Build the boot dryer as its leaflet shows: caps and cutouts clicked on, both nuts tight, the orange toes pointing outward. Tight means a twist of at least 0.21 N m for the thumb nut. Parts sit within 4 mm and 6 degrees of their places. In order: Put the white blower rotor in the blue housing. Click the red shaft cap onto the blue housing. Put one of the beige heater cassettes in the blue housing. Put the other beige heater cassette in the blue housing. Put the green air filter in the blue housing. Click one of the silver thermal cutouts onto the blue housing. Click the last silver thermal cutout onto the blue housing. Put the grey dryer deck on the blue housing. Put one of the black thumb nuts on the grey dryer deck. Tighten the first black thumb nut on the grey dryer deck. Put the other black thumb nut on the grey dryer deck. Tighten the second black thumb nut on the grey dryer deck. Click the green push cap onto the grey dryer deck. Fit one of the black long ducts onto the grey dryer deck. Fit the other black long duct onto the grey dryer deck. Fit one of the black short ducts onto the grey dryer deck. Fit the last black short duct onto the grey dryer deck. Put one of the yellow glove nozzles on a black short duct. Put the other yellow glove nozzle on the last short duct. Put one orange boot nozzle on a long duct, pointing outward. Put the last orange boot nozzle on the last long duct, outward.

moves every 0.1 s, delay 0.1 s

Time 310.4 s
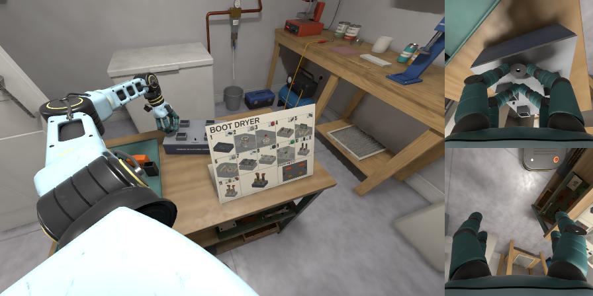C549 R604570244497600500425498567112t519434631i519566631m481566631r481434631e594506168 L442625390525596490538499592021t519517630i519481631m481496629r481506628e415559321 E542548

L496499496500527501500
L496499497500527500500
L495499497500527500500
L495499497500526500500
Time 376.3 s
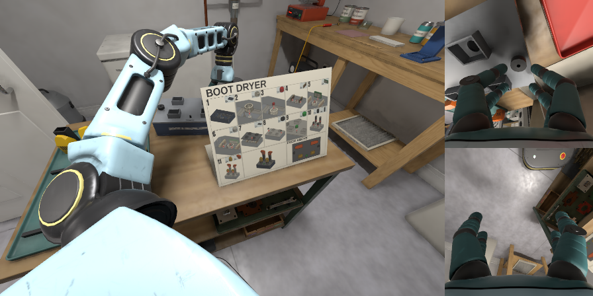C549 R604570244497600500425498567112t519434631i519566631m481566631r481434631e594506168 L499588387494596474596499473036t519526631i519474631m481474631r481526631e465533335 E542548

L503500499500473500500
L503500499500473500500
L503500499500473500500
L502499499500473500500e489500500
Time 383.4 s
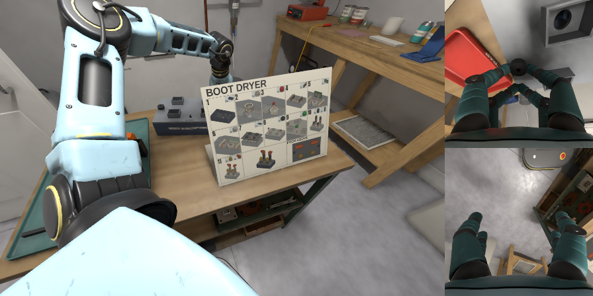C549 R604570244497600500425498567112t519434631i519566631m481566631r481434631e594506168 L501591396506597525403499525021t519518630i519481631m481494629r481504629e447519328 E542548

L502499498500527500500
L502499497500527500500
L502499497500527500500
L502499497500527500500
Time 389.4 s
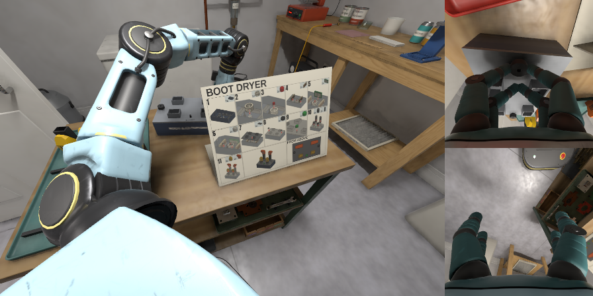C549 R604570244497600500425498567112t519434631i519566631m481566631r481434631e594506169 L496591391474596497506499400020t518518631i519482631m481494629r481504629e461530335 E542548

L500498503500527500500
L501498503501527500500
L501499503501527499500
L501499503501527499500
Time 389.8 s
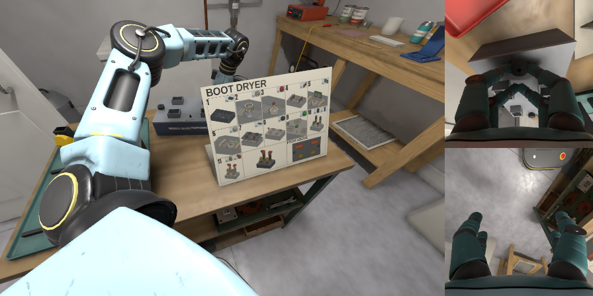C549 R604570244497600500425498567112t519434631i519566631m481566631r481434631e594506168 L496591392474596504480498402020t519519631i519482631m481494629r481504629e458529334 E542548

L501498502500527499500
L501498502500526500500
L501498501500519500500t500480492i500531484
hold
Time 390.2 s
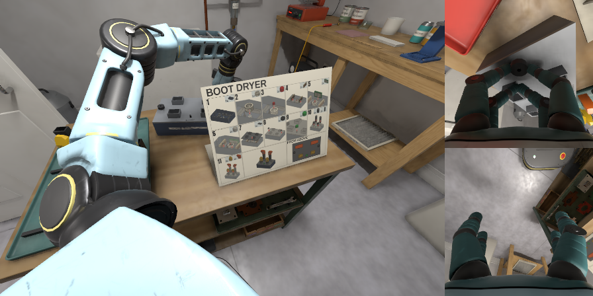C549 R604570244497600500425498567112t519434631i519566631m481566631r481434631e594506168 L496591394477597512450499414020t519519631i519482631m481494629r481504629e454528334 E542548

hold
hold
hold
Lt500485494i500524489m500519489r500481489
Lt500495498i500509497m500507497r500493497
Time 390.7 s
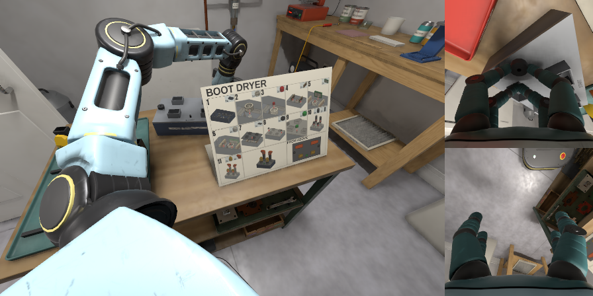C549 R604570244497600500425498567112t519434631i519566631m481566631r481434631e594506168 L496591394478596514442499419022t519520631i519481631m481494629r481505629e453528334 E542548

Lt500501500i500499500m500499500r500501500
L500498499t500503500i500497500m500497500r500503500
Lt500504500i500495500m500495500r500505500
Lt500509500i500490500m500485501r500517501
Li500493500m500484501r500517501
Lt500502500i500497500m500487501r500515501
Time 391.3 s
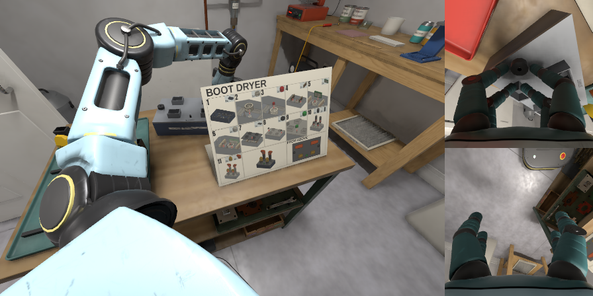C549 R604570244497600500425498567112t519434631i519566631m481566631r481434631e594506168 L496591394478597514442499419035t519526631i519475631m481485630r481514630e453528334 E542548

Li500501500m500492501
hold
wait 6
L500498499
L500496499
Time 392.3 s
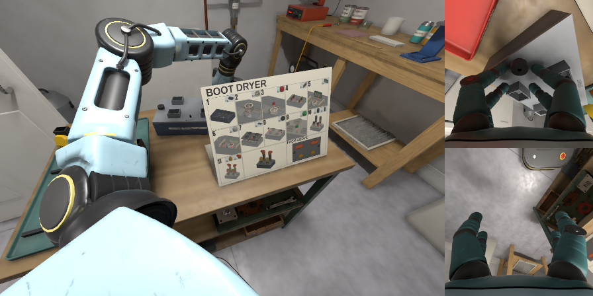C549 R604570244497600500425498567112t519434631i519566631m481566631r481434631e594506168 L496591394478597514442499419036t519527631i519474631m481474631r481525631e453528334 E542548

L500493499
L499492499500499500500
L499492498500492500500
L498493497500484500500
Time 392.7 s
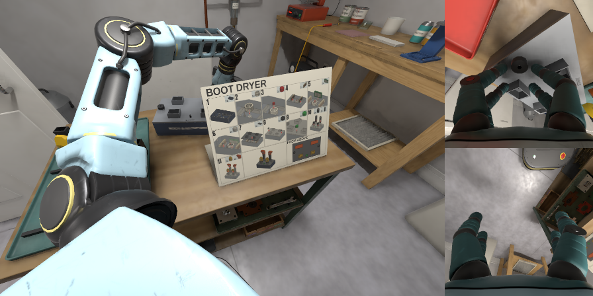C549 R604570244497600500425498567112t519434631i519566631m481566631r481434631e594506168 L496589394478597514442499418036t519527631i519474631m481474631r481525631e453528334 E542548

L498495496500477500500
L498497496500474500500e511503502
L499498496500473500500e511504503
L499499496500473500500e512505503
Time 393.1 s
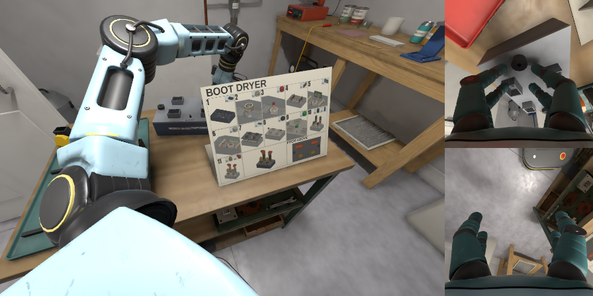C549 R604570244497600500425498567112t519434631i519566631m481566631r481434631e594506168 L496588393476597508463499407036t519527631i519474631m481474631r481525631e456527334 E542548

L500499496501473500500
L499500496500474500500
L499499495501474500500
L499499495500473500500
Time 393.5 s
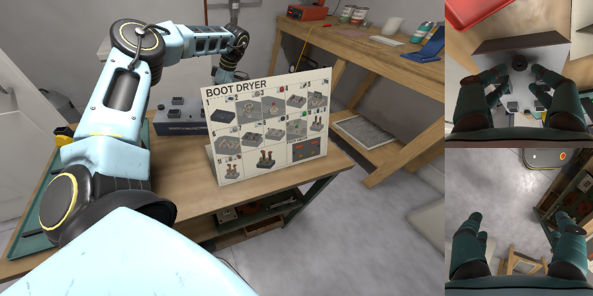C549 R604570244497600500425498567112t519434631i519566631m481566631r481434631e594506168 L496588392474597501491499400036t519527631i519474631m481474631r481525631e459529334 E542548

L500499495500473501500
L500499496500473500500
L501499496500473500500
L501499496500473500500
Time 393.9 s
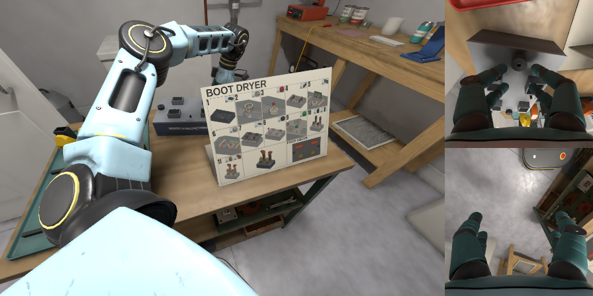C549 R604570244497600500425498567112t519434631i519566631m481566631r481434631e594506168 L496588391475596494520499402036t519527631i519474631m481474631r481525631e462529334 E542548

L500499495500473500500
L500499495500474500500
L501499496500474500500
L501500496500474500500
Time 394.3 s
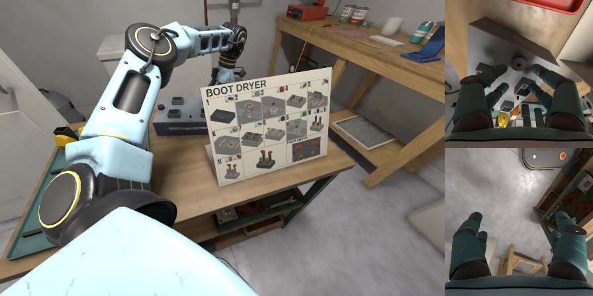C549 R604570244497600500425498567112t519434631i519566631m481566631r481434631e594506168 L496588389478597486547499412036t519527631i519474631m481474631r481525631e464530335 E542548

L502500497500473500500
L502500497500473500500
L502499497500473500500
L502499497500473500500
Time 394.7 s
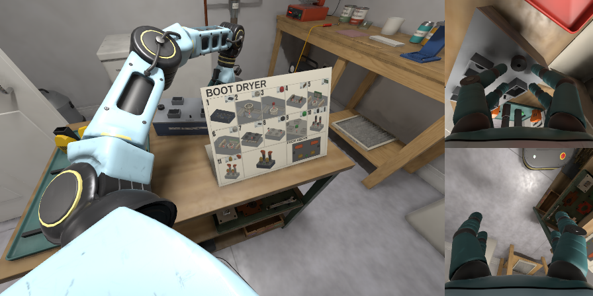C549 R604570244497600500425498567112t519434631i519566631m481566631r481434631e594506168 L497588388482596480571499429036t519527631i519474631m481474631r481525631e465532335 E542548

L501499497500473500500
L502499497500473500500
L502499497500474500500
L502499498500474500500
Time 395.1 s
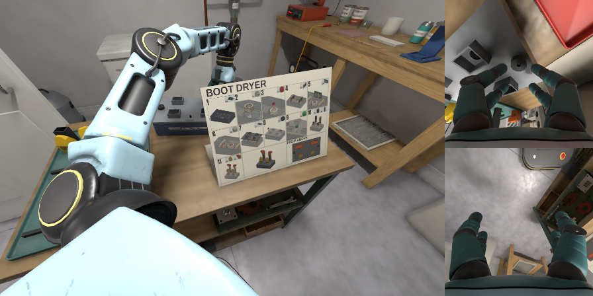C549 R604570244497600500425498567112t519434631i519566631m481566631r481434631e594506168 L498588388489596476588499453036t519527631i519474631m481474631r481525631e465532335 E542548

L502499498500473500500e496504502
L503499499500473500500e495504502
L503500498500473500500e494503501
L503500499500473500500e494501500
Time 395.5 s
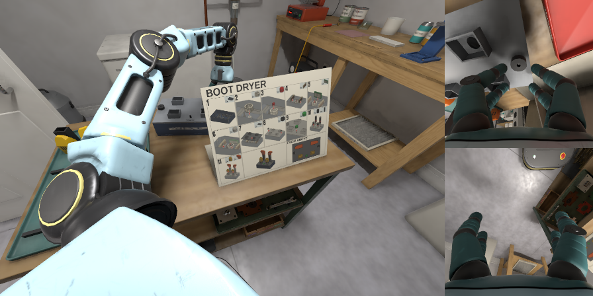C549 R604570244497600500425498567112t519434631i519566631m481566631r481434631e594507168 L500588387496596474598499480036t519527631i519474631m481474631r481525631e464533335 E542548

L502500499500473500500e493500500
L503499499500473500500e492499500
L502500499500474500500e491499500
L502499499500474500500e490498499
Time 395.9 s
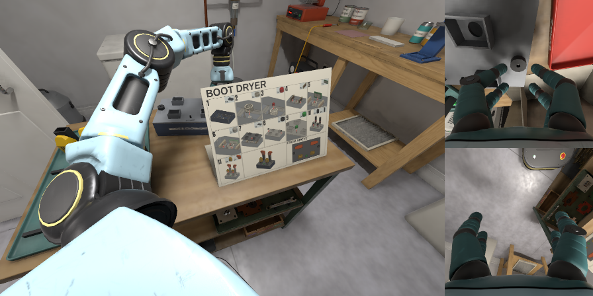C549 R604570244497600500425498567112t519434631i519566631m481566631r481434631e594507168 L501589388503596474600499509036t519527631i519474631m481474631r481525631e461533336 E542548

L502499499500473500500e490498499
L503499500500473500500
L503499501500473500500
L503499501500473500500
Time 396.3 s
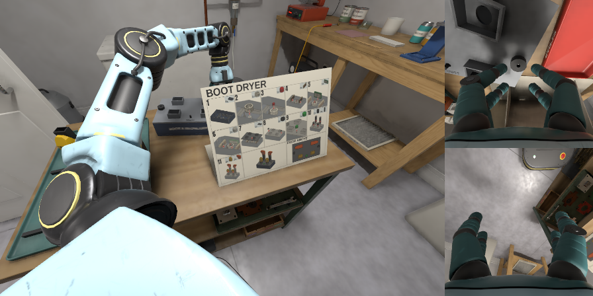C549 R604570244497600500425498567112t519434631i519566631m481566631r481434631e594506168 L502588388511596476593499538036t519527631i519474631m481474631r481525631e458532335 E542548

L502499501500473500500
L502499501501473500500
L501499501500474500500
L502499501500474500500
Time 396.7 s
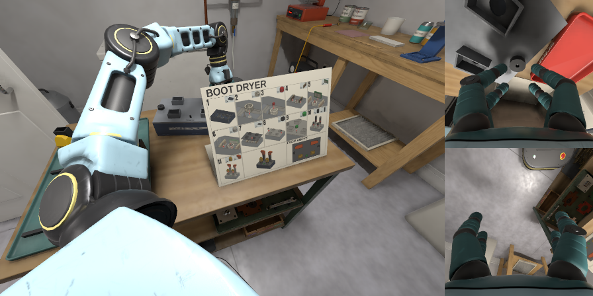C549 R604570244497600500425498567112t519434631i519566631m481566631r481434631e594506168 L503588389517597480578499563036t519527631i519474631m481474631r481525631e455531335 E542548

L502499501500473500500
L502499501500473500500
L502499501500473500500
L501499501500473499500
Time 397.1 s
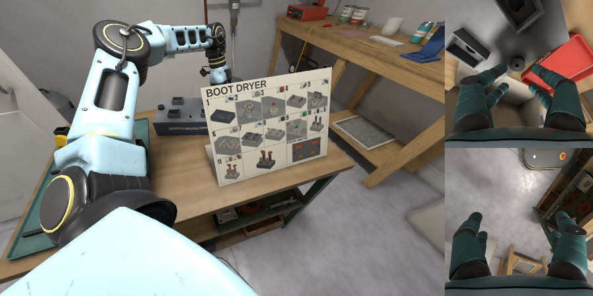C549 R604570244497600500425498567112t519434631i519566631m481566631r481434631e594506168 L504588390522597486556499583036t519527631i519474631m481474631r481525631e451529334 E542548

L500499502500473500500
L500499502500473500500
L500499502500474500500
L500500502500474500500e491497497
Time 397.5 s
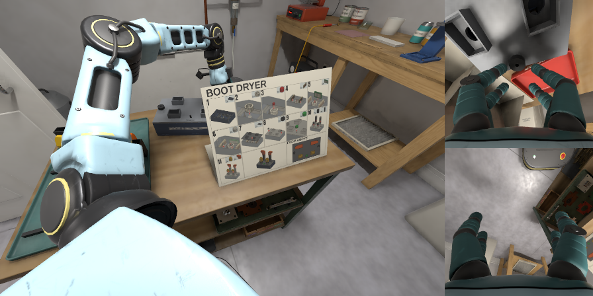C549 R604570244497600500425498567112t519434631i519566631m481566631r481434631e594506168 L505588391525597493530499595036t519527631i519474631m481474631r481525631e448527332 E542548

L500499502501474500500e491497497
L500499501500473500500
L500499501500473500500
L500499501500473500500
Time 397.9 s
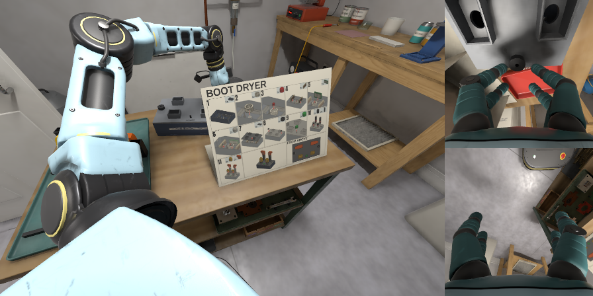C549 R604570244497600500425498567112t519434631i519566631m481566631r481434631e594506168 L505589392526597500502499600036t519527631i519474631m481474631r481525631e445526331 E542548

L499499502500473500500
L499499502500473500500
L498499502500473500500
L498499502501474500500
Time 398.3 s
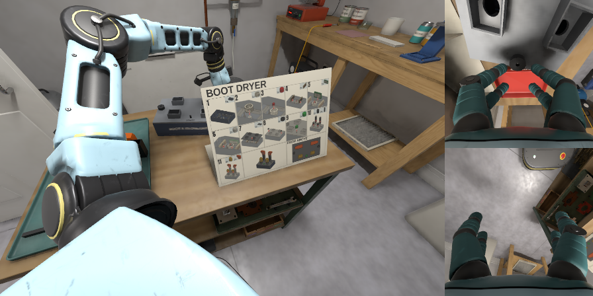C549 R604570244497600500425498567112t519434631i519566631m481566631r481434631e594506168 L505589394525597508472499596036t519527631i519474631m481474631r481525631e444524330 E542548

L498499501500474500500
L497499501500474500500
L497499501500473500500
L498499501500473500500
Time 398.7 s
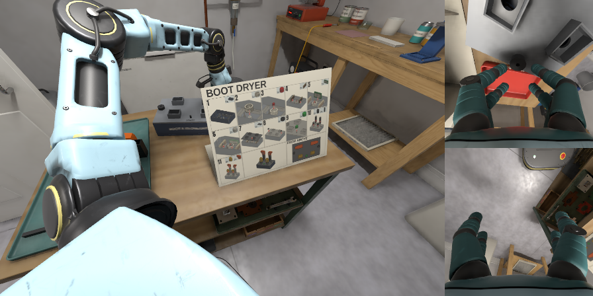C549 R604570244497600500425498567112t519434631i519566631m481566631r481434631e594506168 L504589395522597515446499584036t519527631i519474631m481474631r481525631e444521329 E542548

L498500501500473500500
L498501501500473500500
L497502501500473500500
L497503501500473500500e508497499
